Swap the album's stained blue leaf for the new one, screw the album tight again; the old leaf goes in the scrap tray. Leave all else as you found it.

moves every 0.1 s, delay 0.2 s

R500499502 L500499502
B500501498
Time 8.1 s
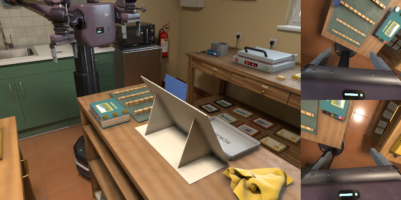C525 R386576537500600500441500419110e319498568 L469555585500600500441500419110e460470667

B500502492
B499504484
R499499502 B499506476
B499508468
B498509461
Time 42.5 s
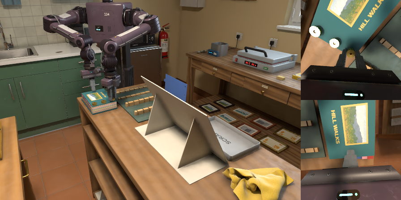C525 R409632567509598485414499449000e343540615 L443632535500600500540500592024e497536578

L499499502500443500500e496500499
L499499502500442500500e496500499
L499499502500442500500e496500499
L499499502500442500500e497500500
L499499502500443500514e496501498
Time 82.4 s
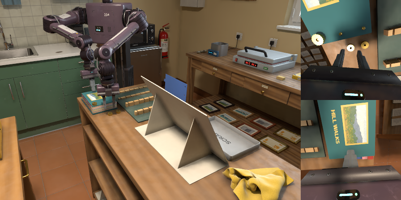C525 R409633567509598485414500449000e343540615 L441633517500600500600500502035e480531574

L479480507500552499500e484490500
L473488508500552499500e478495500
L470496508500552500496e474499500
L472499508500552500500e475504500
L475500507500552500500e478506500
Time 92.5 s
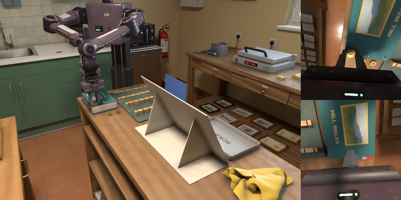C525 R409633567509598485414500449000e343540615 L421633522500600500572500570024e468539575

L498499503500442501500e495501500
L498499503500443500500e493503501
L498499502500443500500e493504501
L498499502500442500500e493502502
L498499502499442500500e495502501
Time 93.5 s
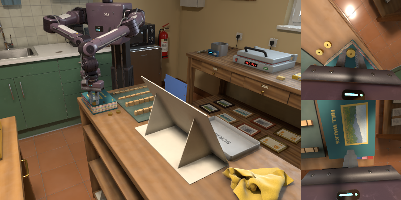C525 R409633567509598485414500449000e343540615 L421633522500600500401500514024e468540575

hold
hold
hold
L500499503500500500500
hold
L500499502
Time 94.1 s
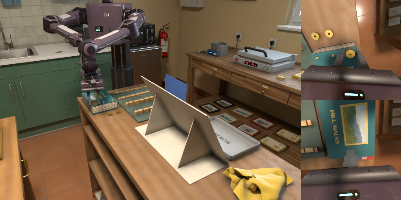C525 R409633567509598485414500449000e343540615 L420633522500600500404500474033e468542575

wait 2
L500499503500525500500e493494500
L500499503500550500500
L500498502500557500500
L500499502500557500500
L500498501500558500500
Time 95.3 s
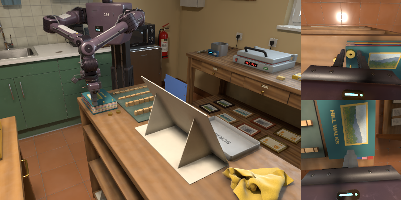C525 R409633567509598485414500449000e343540615 L420633522500600500466500594033e466533575

L500499502500557500500e495505500
L501500502500557499500e494505499
L500499502499557500500e496502501
L500499502500557500500e494502501
L500499502500558500500e494502500
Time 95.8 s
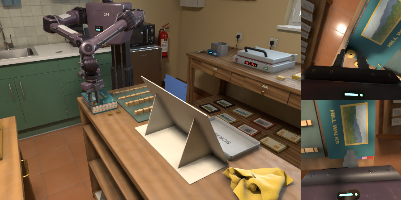C525 R409633567509598485414500449000e344540615 L420633522500600500577500564033e465531575

L500499502500558500500e494503501
L500498502500558500500e496505499
L500499502500558500500e496506499
L500499502500557500500e495503499
L500499502500557500500e494503501
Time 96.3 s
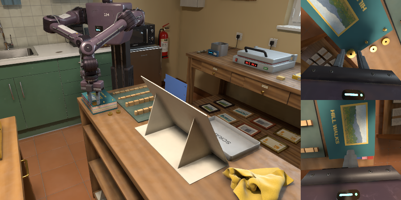C525 R409633567509598485414500449000e343540615 L420633522500600500591500459033e465531575

L500499502500558500500e494503501
L500499502500558500500e495502499
L500499502500558500500e495502499
L500499502500557500487
L500499502500557500500e492495501
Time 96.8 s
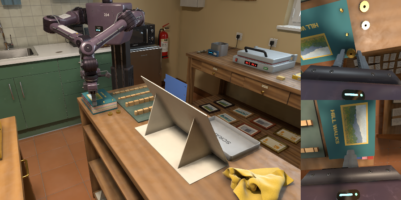C525 R409633567509598485414500449000e343540615 L420633522500600500515500401033e465531575

L500498502500550500500
L500499502500509500500
L500499502500464500500
L500499502500445500500
L500500502500442500500
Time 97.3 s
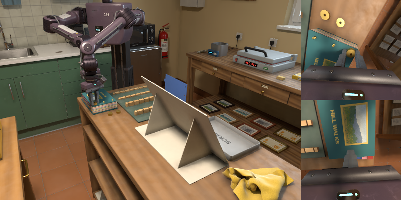C525 R409633567509598485414500449000e343540615 L420633522500600500440500420024e464528575

L500499502500442500500
L500499502500442500500
L500499502500443500500
L500499503500443500500
L500500503499442500500
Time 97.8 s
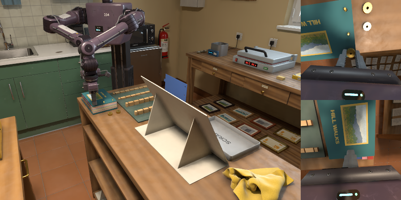C525 R409633567509598485414500449000e343540615 L420632522500600500553500415024e467537575

L500500503500442500500e496507502
L500500503500443500500e493501501
L500500503500443500500e494500501
L499499503500442500500
L499499503500442500500e494504501
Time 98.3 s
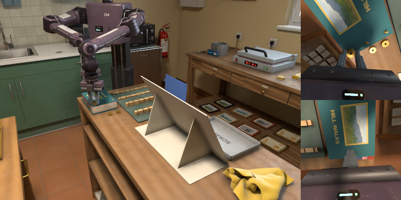C525 R409633567509598485414500449000e343540615 L421632522500600500599500510024e468539575

L499499503500443500500e493500501
L499499503500443500500e493500501
L499499503500442500500e494501502
L499500503500442500500e493504501
L499500502500442501500e495502501
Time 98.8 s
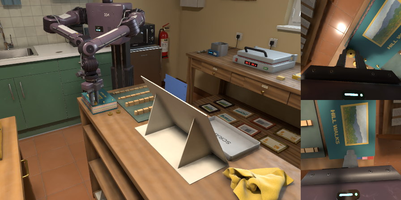C525 R409633567509598485414500449000e343540615 L421632522500600500535500594024e468539575

L499499502500443501500e495501500
L499499502500443500500e494503501
L499499502500442500500e494502501
L499499502500442500500e494500502
L499500502500442500515
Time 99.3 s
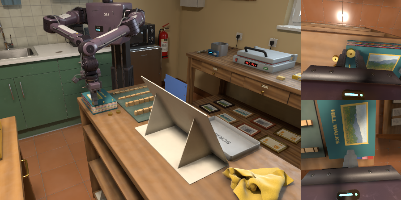C525 R409633567509598485414500449000e343540615 L421632522500600500431500573024e468539575

L499499502500442500509e495503502
L499499501500450500500
L499500501500492500500
L500500502499535500500
L501499503499554500500
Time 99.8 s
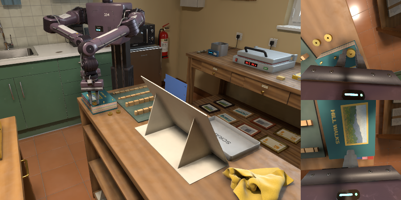C525 R409633567509598485414500449000e343540615 L420632522500600500401500485030e467540575

L501498502500558500500e492490500
L501498502500558500500
L500498502500558500500
L500499502500557500500
L499499502500557500500
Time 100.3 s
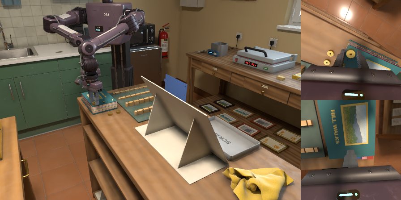C525 R409633567509598485414500449000e343540615 L420632522500600500429500570033e467535575

L500499502499558500500
L500499502499558500500e495500501
L500498502500557500500e495505500
L501500502500557499500e493505501
L500499501500558499500e493503500
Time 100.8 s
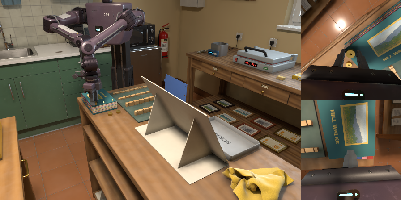C525 R409633567509598485414500449000e343540615 L420632522500600500532501595033e466531575

L500499502500558500500e495503500
L500498502500558500500e496504499
L501499502500557500500e494501500
L500501503500558500500e494503501
L499498501499558500500e496502500
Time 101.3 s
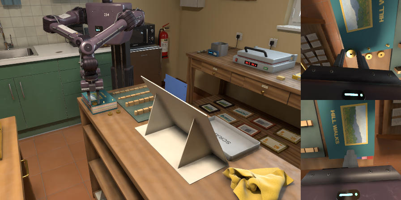C525 R409633567509598485414500449000e343540615 L420632522500600500600500502033e465531575

L500499502500557500500e495503500
L500499502500558500500e496503499
L500499502500558500500e496504499
L500499502500557500500e495503500
L500499502500557500500e494502501
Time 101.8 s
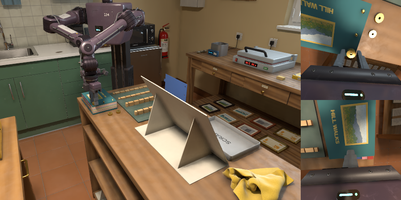C525 R409633567509598485414500449000e343540615 L420633522500600500546500411033e465531575

L500498502500558500487e495502500
L500499502500558500500
L500499502500553500500
L500499502500533500500
L500499502500511500500
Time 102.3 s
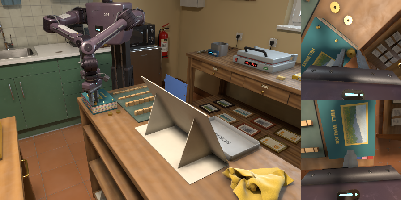C525 R409633567509598485414500449000e343540615 L420633522500600500450500413033e465529575

hold
hold
hold
hold
L500499502500475500500
L500499502500451500500
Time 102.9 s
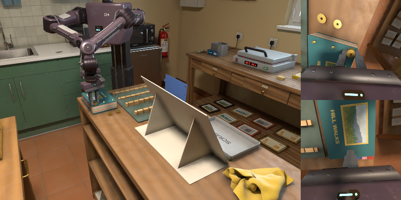C525 R409633567509598485414500449000e343540615 L420633522500600500427500431024e464527575

L500499502500443500500
L500499502500442500500
L501499502500442500500
L501499502500443500500
L500499503500443500500
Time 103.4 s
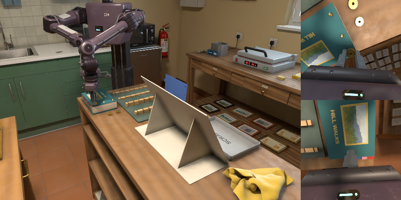C525 R409633567509598485414500449000e343540615 L420632522500600500512500401024e466533575

L500499503500442500500
L500499503500442500500
L500499503500442500500e494505501
L500499503500443500500e493501500
L500499503500443500500e494501501
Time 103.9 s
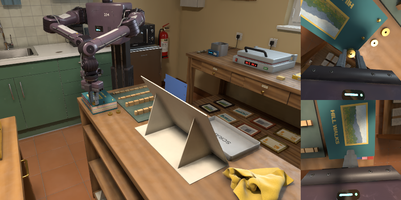C525 R409633567509598485414500449000e343540615 L420632522500600500597500478024e468539575

L500499503500442500500e493502500
L499499503500442500500e492503500
L499499503500443500500e493501502
L499499503500442500500e493500502
L499499503500442500500e493501501
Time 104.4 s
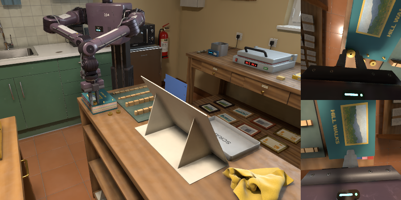C525 R409633567509598485414500449000e343540615 L421632522500600500564500577024e468539575

L499499503500442500500e494504501
L499499503500443500500e494504501
L499499502500443501500e495500501
L499499502500442501500
L499499502500442500500e493504501
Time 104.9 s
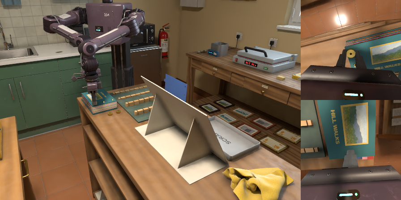C525 R409633567509598485414500449000e343540615 L421632522500600500469500595024e468539575

L499499502500442500500e493499501
L499499502500442500514e493500500
L499499501500442500509
L499499501499450500500
L500499502499492500500e496499500
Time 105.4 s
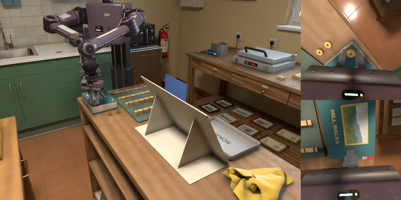C525 R409633567509598485414500449000e343540615 L421632522500600500401500514024e467539575

L501499502500536500500
L500498502500554500500
L500499503500557500500
L500499502500558500500
L500498502500558500500e491489501
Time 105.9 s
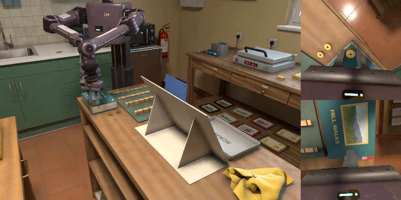C525 R409633567509598485414500449000e343540615 L420632522500600500415500553033e467537575

L500499502500557500500
L500499502500557500500
L500499502500558500500
L501498502499558500500e496499501
L500498502499558500500e497505501
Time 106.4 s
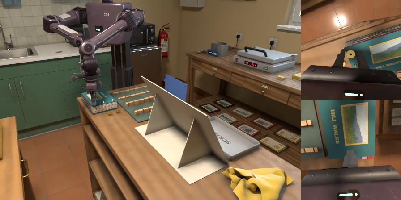C525 R409633567509598485414500449000e343540615 L420632522500600500510500600033e465530575

L501500502500557500500e495506501
L500499502500557500500e494502501
L500498502500558500500e495503500
L500499502499558500500e496504500
L501500502499557500500e496503500
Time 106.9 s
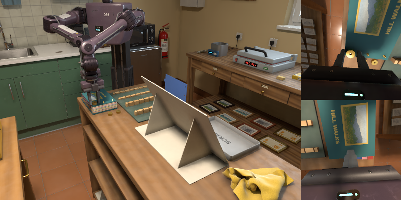C525 R409633567509598485414500449000e343540615 L420632522500600500594500535033e465531575

Re501503500 L500500502500558500500e494504501
L500500502500558499500e493504500
L500498501500557500500e494502501
L499497502500558500500e495501500
L500499503500558500500e495503500
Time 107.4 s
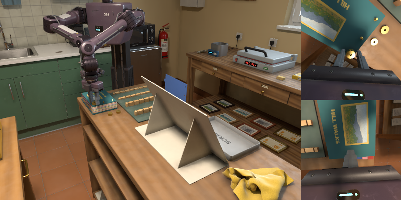C525 R409633567509598485414500449000e344540615 L420632522500600500580500440033e465531575

L500499502500557500500e495504499
L501499501500558500500e495503499
L501499502500558500487
L499499502500558500500
L499499502500550500500
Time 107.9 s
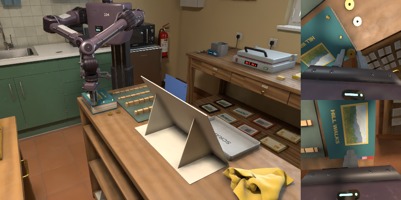C525 R409633567509598485414500449000e343540615 L421632522500600500471500404033e465529575

L500499502499508500500
L500499502499464500500e503517498
L500499502500445500500
L500499502500442501500
L500499502500442501500
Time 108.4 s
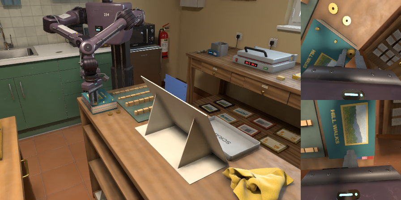C525 R409633567509598485414500449000e343540615 L420632522500600500478500403024e465531575

L500499502500442500500
L500499503500442500500
L500499503500442500500
L500499503500443500500
L500499503500442500500e495504502
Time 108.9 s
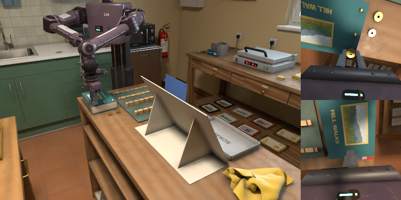C525 R409633567509598485414500449000e343540615 L420632522500600500571500429024e467537575

L500499503500442500500e493500501
L500499503500442500500e495503502
L500499503500443500500e494503501
L500499503500443500500e494502501
L500499503500442500500e494501501
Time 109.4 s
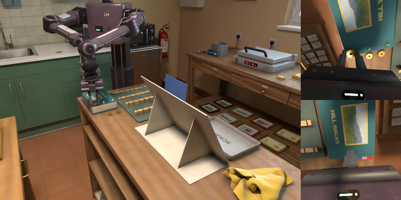C525 R409633567509598485414500449000e343540615 L420632522500600500595500532024e468539575

L500499503500442500500e494502501
L500499503500442500500e494501501
L500499502500442500500e494501502
L500499502500442500500
L500499502500442500500e494502501
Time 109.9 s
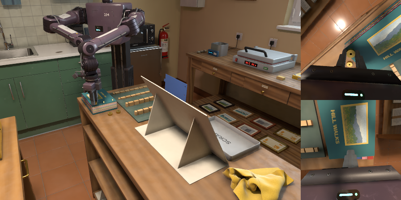C525 R409633567509598485414500449000e343540615 L421632522500600500513500599024e468539575

L500499502500442500500e493499500
L500498502500443500500e494501500
L500498503500442500500e495503500
L500499502500442500500e494501501
L500499502500443500500
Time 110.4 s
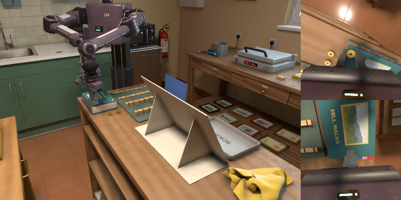C525 R409633567509598485414500449000e343540615 L420632522500600500411500545024e468539575

L500497502499446500500
L500497502500467500500
L500496502500489500500
hold
hold
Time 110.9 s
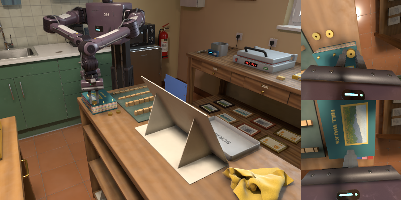C525 R409633567509598485414500449000e343540615 L420631522500600500404500474024e468541575

hold
L512493499500516500500
L526488496500532500500e513481497
L539490493500537500500e520479499
L548496491500537500500e523487500
L551499490500536500500
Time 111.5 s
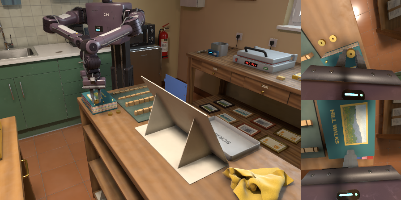C525 R409633567509598485414500449000e343540615 L426629520500600500400500498024e473537574

L549500489500536500500
L541506491500537499500
L532514494500537499500
L518521497500537500500
L508526499499537500500
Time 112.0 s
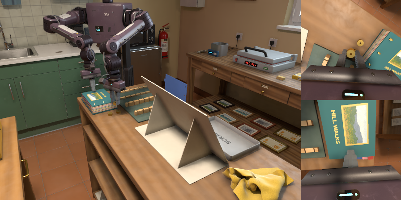C525 R409633567509598485414500449000e343540615 L452629514500600500423500564024e486532575

L502527502499537499500e489522499
L500524502499534500500e489522498
L500518502500521500500e488517501
L500509502500507500514e490513500
L499503503500501500511
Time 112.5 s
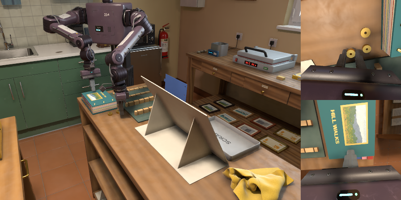C525 R409633567509598485414500449000e343540615 L457644513500600500482500598024e484539575

hold
hold
hold
hold
L500496502499500500516
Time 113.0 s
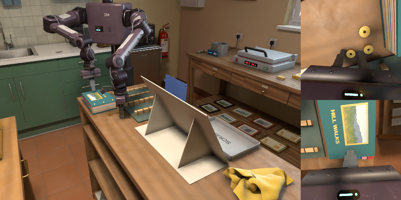C525 R409633567509598485414500449000e343540615 L457646513500600500488500599035e483542575

L500483502
R499498503 L499469503500503500500
R495495510501500500500 L494464505501516501500
R490493516502500501500 L488467508502530501540
R488496518 L480480511503535502540
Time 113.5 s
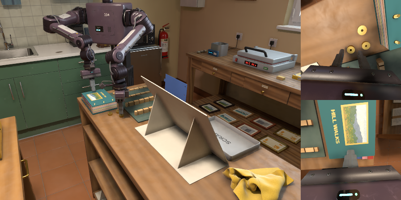C525 R408632568509599486414500448000e342540615 L456636513499600500499500600051e487534575

R489499517501500501500 L473493513504537503540e480500496
R493501511 L469499514504537505527
L470501514503536506500
L473500513502536506500e480503499
L478500512501534505500e482505499
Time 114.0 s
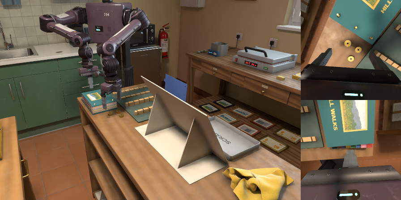C525 R404631575507599488414500448000e337539617 L444631518495600508559497581106e482531575

L487500508501521503500e485503498
L496499504500507501500
L499498502
hold
R500500501 L500500502
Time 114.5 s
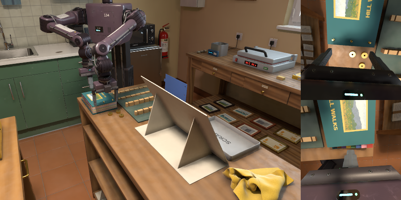C525 R404631575507599488414500448000e338540617 L436631522493599512586500551106e476531574

R500506501 L499506503
R500512500 L499512503
R500513499 L499514504
R500511498e506502498 L499512504500500500500
R501506498e506500498 L498507505
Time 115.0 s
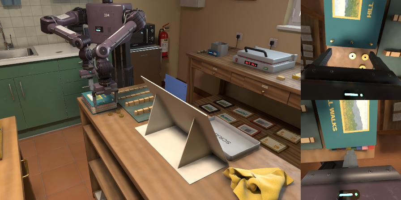C525 R404635574507599488414500448000e338542617 L436635522493599512586500551106e476533574

R502501498500500500500 L497502506
R502500498 L497500507
R502500497 L498499507
R503499495 L496499508
R504498494 L494499509
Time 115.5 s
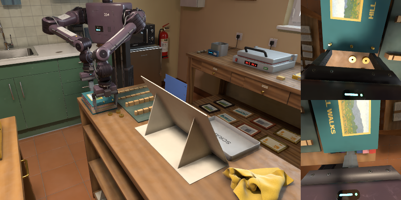C525 R405638572507599489414500448000e341542616 L435638524493599511586500552106e476534574

hold
hold
R504490494 L494493509
R504484494 L494487509
R505480494 L494483509
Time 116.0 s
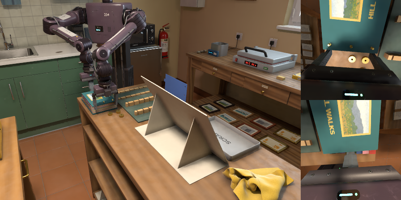C525 R405637572506599491414500448000e342542615 L435637524494599510586500552106e477533574

R505479495497500498500 L494482510
R505479495 L494482510
R504481495 L493484509
R504487494 L493490509
hold
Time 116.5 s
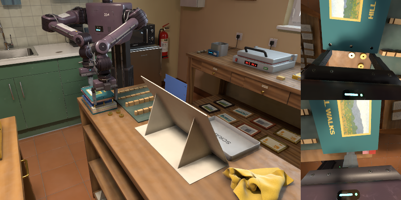C525 R405629572505599491415500448000e341538615 L435628524494599509585500552106e479528575

hold
R505496495
R506496496 L495499511
R513496503 L503499517
R522496510 L511499524
R529496515 L518499530
